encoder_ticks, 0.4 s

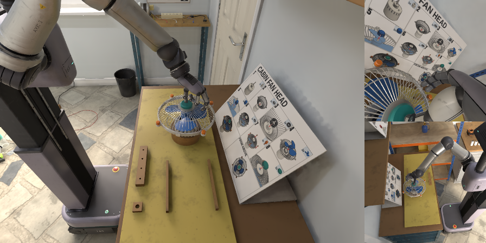R joints 141 0 15 100 107 36 -75, 560 -120 195, 0 1 -100, 82 -58 0, 54, tips 13 6 104, 20 73 105, 5 73 105, -8 34 55. Torso joints 846. Base. Camera 484 -657 630, 4 72 -69, 100 -5 1
3650,2049,2221,3185,3264,2458,1193,54,13,6,104,20,73,105,5,73,105,-8,34,55,846,0,0,2048

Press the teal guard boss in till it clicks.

3638,2028,2205,3181,3269,2437,1202,54,13,6,104,20,72,105,5,73,105,-8,34,55,846,0,0,2048
